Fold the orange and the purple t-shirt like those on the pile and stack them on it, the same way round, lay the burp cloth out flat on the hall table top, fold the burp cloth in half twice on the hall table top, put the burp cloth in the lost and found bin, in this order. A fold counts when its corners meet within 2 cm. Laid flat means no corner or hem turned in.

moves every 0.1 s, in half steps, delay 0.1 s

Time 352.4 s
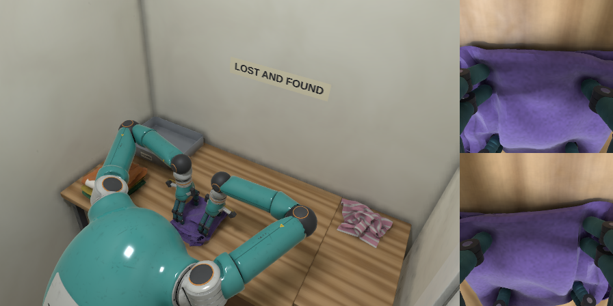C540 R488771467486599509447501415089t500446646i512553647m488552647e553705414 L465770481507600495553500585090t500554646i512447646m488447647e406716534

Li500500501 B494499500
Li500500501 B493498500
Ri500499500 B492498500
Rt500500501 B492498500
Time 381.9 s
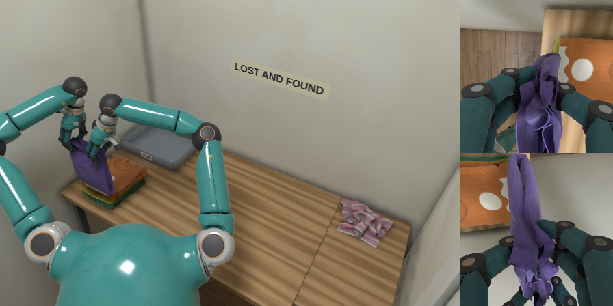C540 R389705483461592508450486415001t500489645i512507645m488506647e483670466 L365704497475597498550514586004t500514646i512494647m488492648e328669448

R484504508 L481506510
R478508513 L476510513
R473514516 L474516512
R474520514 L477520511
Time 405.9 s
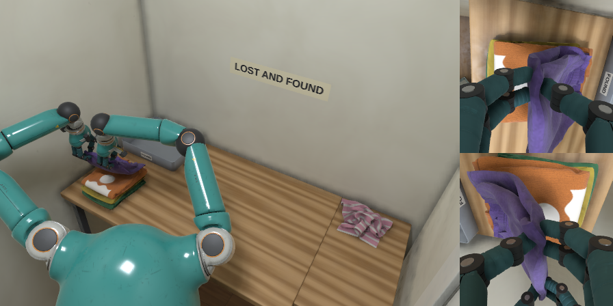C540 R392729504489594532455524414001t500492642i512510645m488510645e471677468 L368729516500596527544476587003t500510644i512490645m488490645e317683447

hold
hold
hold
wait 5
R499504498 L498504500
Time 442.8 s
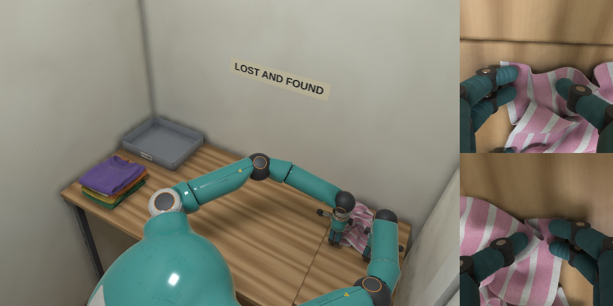C540 R634773438517596522440528425017t500485641i512519644m488519644e589711360 L606772457517596522545472585036t500527645i512475645m488473646e527701469

R493506488493500504500t500496502i500502501m500502501 L491508486493500504500t500497500i500501501m500501501
R493506488493500504500t500493503i500505502m500505502 L489508485493500504500t500498501m500501501
R493508488492500506500t500491502i500507502m500507502 L489508485493502504500t500494499i500502501m500503500
R491510486492500506500t500495502m500506503 L489508487493502504500t500486496i500507499m500509498
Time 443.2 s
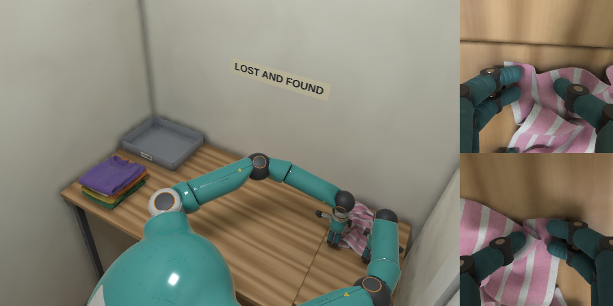C540 R632773435514598517439522424023t500478645i512518645m488518645e589711360 L604772454514598517546478586029t500525645i512479645m488478646e526702470

R491510486490500506500i500507503m500506503 L491508487490500506500t500482494i500510498m500512497
R491510486490500508500i500505502m500505502 L491508487488500507500t500488496m500509498
R493512486489500510500t500505499i500500501m500501501 L492506490488500505500t500496500i500503500m500504500
R493510486490500508500t500509498i500496500m500497500 L492504490488500505500t500502502i500500501m500500501
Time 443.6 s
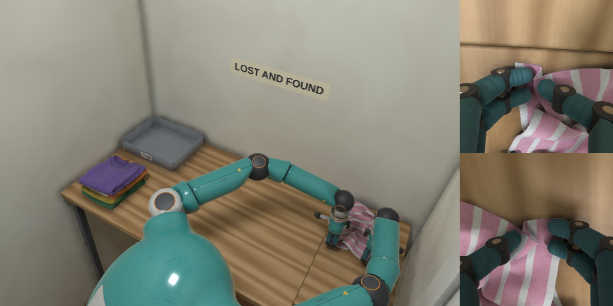C540 R630774432508599510438513423024t500477645i512518645m488518645e588711362 L602774451510599509547487587003t500509641i512489643m488489643e526703471

R493510486490498508500t500513495i500493498m500493498 L493504488488500505500t500504503i500496503m500497502
R493508488490498508500t500511496i500494499m500494499 L492506490490500506500t500507503i500493503m500494502
R495506488490500508500t500505498i500497500m500497500 L492506492490500506500t500509503i500491504m500492503
R494506490490500506500t500500501i500500501m500501501 L492508492490500506500
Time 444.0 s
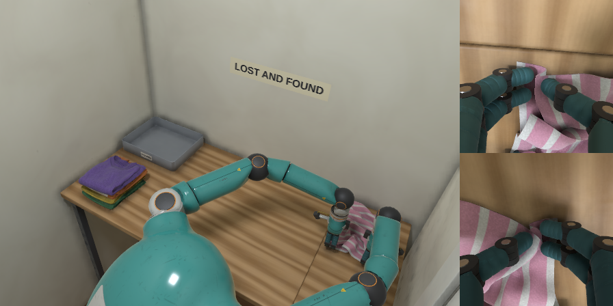C540 R628774430503600503438504422004t500489641i512510643m488510643e587712365 L600774449506600501548496588011t500516644i512488644m488487645e526704472

R495506495493500504500t500497502i500503502m500503502 L496508493493500504500t500506502i500490504m500493503
R497506495t500494503i500506503m500506503 L495510495t500505501i500490503m500493502
R499506498498500501500t500492503i500508502m500508502 L497510497498500501500t500504501i500490503m500494502
Rt500492503i500508502m500508502 Li500490503m500494502
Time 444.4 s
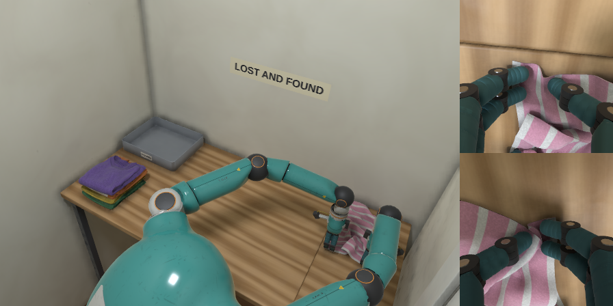C540 R627774429501600500438501422010t500486643i512513645m488513645e587712366 L599773448505600498548500588022t500521645i512483646m488482646e526705473

Rt500492503i500508502m500508502 L500510500500500502500
Rt500492503i500507502m500507502 Li500492503m500496501
Rt500492503i500506502
Rt500492503i500505502m500505502 Lt500500501
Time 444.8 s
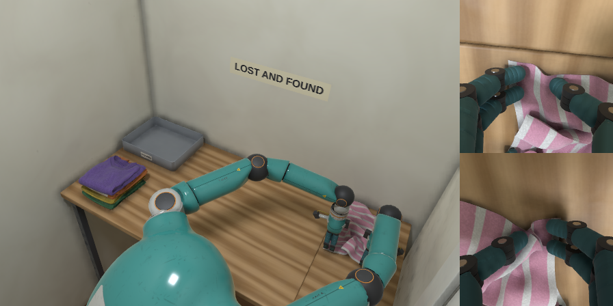C540 R627774429501600500438501422019t500482645i512519646m488518646e587712366 L599773448504600497548501588024t500522646i512481646m488480647e526705473

Ri500505502m500505502 Li500493502
Rt500493502
Lt500499500i500493502m500499500
Rt500494502
Ri500503501 Lm500501500
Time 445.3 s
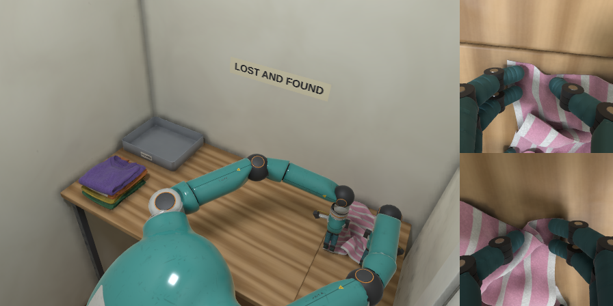C540 R627773429501600500438501422024t500478646i512520647m488520647e587712366 L599773448504600497548500588025t500521646i512480647m488479647e526705473

Rt500499501i500500501m500500501 Lt500497500i500498502m500502500
Rt500505499i500495499m500496499 Lt500493498i500503500m500504499
R502510500t500513496i500490497m500490497 L500510500t500487495i500509497m500509497
Rt500517493i500487495m500487495 Lt500484494i500511496m500512496
Rt500513495 Lt500489496
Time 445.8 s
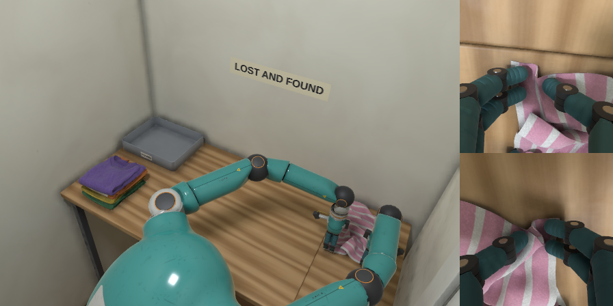C540 R627774429501600500438500422006t500489643i512512644m488512645e587712366 L599774448503600497548501588005t500509642i512488644m488487645e526705472

Ri500494498m500493498 L501504502t500493497i500506499m500507498
Rt500503500i500497500m500497500 L501504502t500497499i500504500m500504499
R501506502t500501500i500499500m500498500 L501506502t500499501i500502501m500501501
Rt500500501i500500501m500499501 Lt500501501i500500501m500499501
